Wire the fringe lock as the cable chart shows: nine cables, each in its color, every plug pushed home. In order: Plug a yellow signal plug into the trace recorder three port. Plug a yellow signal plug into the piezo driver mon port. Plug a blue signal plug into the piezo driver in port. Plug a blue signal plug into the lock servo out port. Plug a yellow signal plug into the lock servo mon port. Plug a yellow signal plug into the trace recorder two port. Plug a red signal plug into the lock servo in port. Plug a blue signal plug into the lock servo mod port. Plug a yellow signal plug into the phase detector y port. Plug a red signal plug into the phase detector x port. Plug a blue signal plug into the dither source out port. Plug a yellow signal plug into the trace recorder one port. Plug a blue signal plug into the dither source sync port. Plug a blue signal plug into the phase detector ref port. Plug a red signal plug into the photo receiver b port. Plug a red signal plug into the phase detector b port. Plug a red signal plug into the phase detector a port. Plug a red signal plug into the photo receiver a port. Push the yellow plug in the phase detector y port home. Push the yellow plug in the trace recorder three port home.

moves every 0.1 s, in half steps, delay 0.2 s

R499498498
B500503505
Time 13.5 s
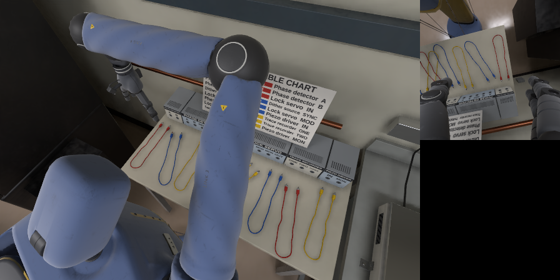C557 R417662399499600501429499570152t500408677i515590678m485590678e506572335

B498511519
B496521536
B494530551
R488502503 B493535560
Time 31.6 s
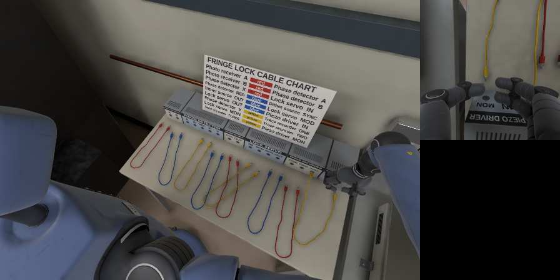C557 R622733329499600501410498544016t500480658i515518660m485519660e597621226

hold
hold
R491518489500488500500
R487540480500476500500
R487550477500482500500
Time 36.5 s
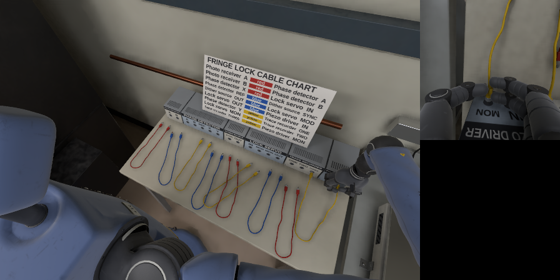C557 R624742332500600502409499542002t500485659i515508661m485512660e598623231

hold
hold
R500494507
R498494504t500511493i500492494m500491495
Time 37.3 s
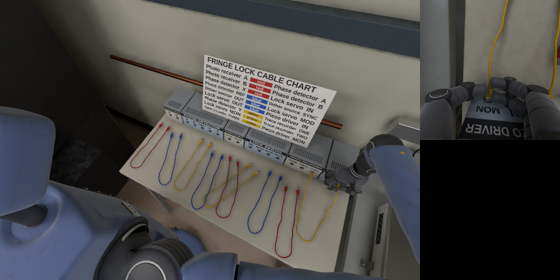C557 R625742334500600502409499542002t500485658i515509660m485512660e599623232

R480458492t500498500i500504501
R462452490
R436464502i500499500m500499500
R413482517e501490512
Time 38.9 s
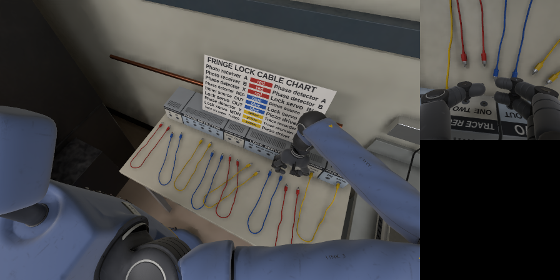C557 R570734352500600500409500541016t500480658i515518660m485519660e599617253

Re501504497
hold
hold
R492512491498504497500
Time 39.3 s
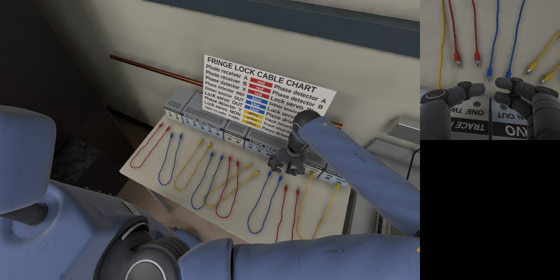C557 R567734353499600500409499541016t500480658i515518660m485519660e599616255

R488530482498508494500
R489536481498506494500
R493534483
R495532489
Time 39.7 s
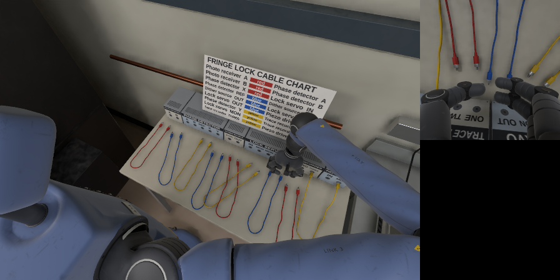C557 R566738351501600500410501543016t500480658i515518660m485519660e599618256

R498534494
R498528497e501512502
R497520499e501506502
R497510499
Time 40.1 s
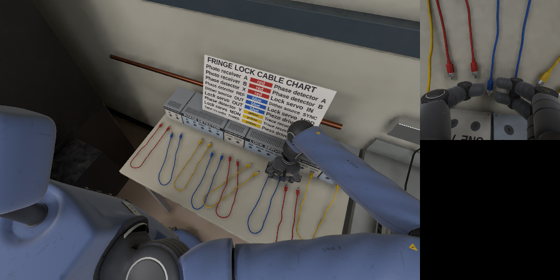C557 R566746349502600499410503544016t500480658i515518660m485519660e599621257

R497506499
hold
hold
Rt500504500i500496500m500496500
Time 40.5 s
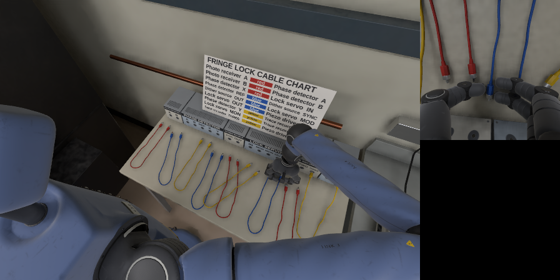C557 R566749349502600499410503544016t500480658i515518660m485519660e600622257

Rt500505500i500495500m500495500
R496498498i500495500m500495500
Rt500504500i500495500m500495500
Rt500503500i500495500m500495500
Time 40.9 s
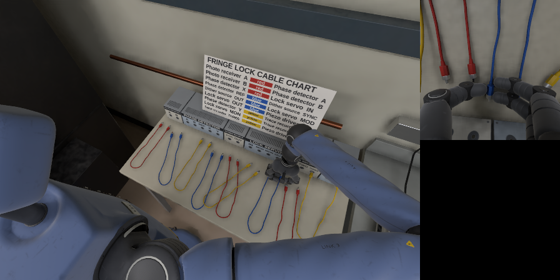C557 R566750349502600499410503544009t500484658i515515660m485515660e600622257

Rt500498500i500495500m500499500
Ri500498500
Rt500506496i500496497m500495497
Rt500513493i500493495m500491495
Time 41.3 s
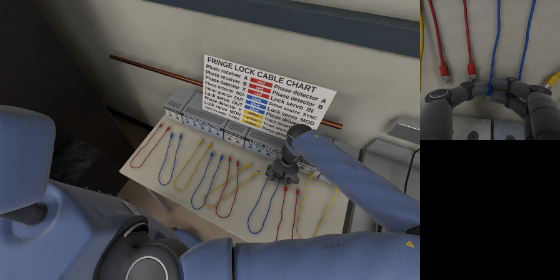C557 R566750349502600499410503544005t500484659i515510661m485513661e600622257

Rt500517490i500489492m500487492
Rm500487493
Rt500517490i500488493m500486493
hold
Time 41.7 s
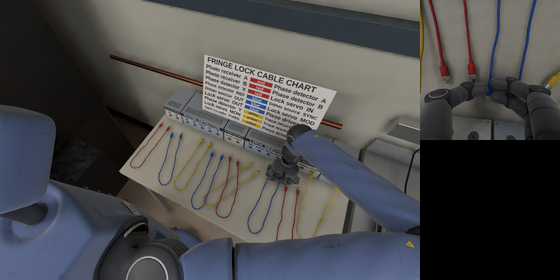C557 R566750349502600499410503544004t500484659i515510660m485513660e600622257

hold
R497494499
R497490499
R501476494
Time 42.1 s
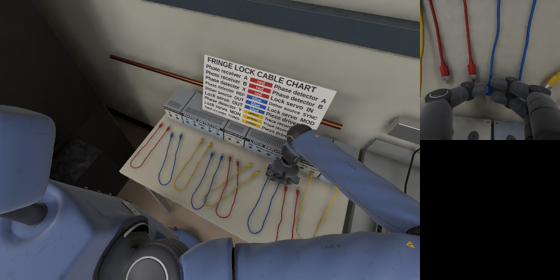C557 R566749349502600499410503544004t500485659i515510660m485513660e600622257

R508458490
R517440482
R525430473
R539432462498498497500e497480442
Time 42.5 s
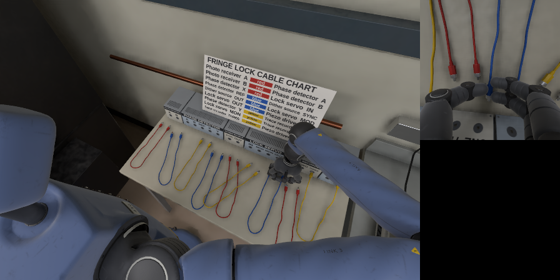C557 R568743347502600499410503544004t500485659i515510660m485513661e600621254

R557442455496498493500e495482443
R570462451494498492500e496498447
R580482451493496490500e497506452
R581498456492496488500
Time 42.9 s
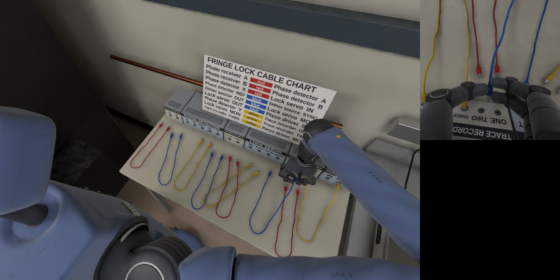C557 R578731339505600498410505543004t500485660i515510660m485513661e599617242

R579508464494498487500
R582518482
R584530499
R570534515498500497500e504504524
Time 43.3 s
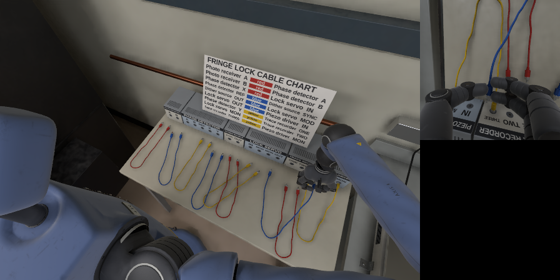C557 R596731330512599495410513541004t500485660i515510660m485513661e598619233

R551532526
R531524528
R518518519
R508506509
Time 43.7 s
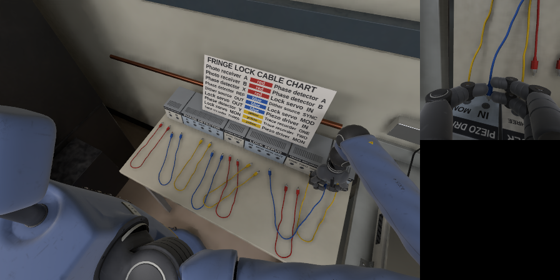C557 R610739334512599493410514541004t500485660i515510660m485513661e599620237

R501500502
hold
hold
hold
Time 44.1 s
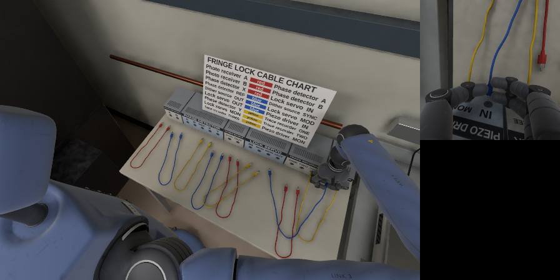C557 R612740335513599494410515541004t500485660i515510660m485513661e599621239

hold
R496498501
Rt500517488m500485492
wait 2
R499496503
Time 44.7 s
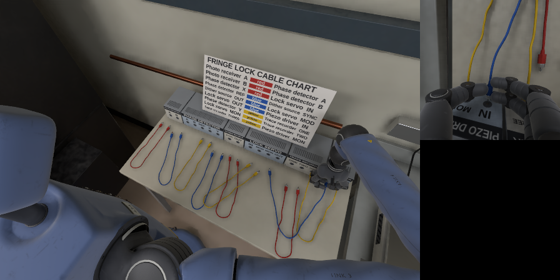C557 R612741336513599494410515541004t500485659i515510660m485513661e599621240

R503496508498504501500
R504496509498506501500
R502496511
R502496511
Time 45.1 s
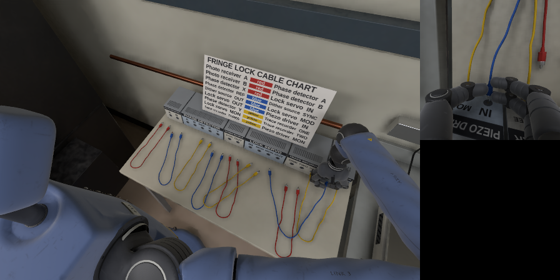C557 R613741337513599493410514542004t500485659i515510660m485513661e599620241

R503494512
R506494516
R507494522
R508496523
